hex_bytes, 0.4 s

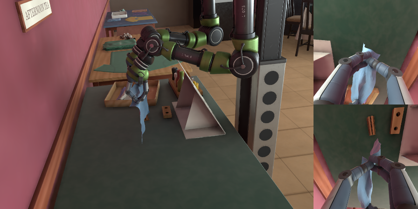R -134 502 1326, -7 100 0, 99 7 12, 0, tips 0 9 139, 12 15 144, -12 14 144. L -113 504 1131, -7 100 -1, -99 -7 -12, 0, tips 0 8 142, 12 4 145, -12 -2 143. Base. Camera 743, -3 42 90, 100 7 0

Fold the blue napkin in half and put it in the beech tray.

8547FD70C81780E7FFFF98008008008008008008008008007AB8017107D47F07FFFFA800800800800800800800800800800800800
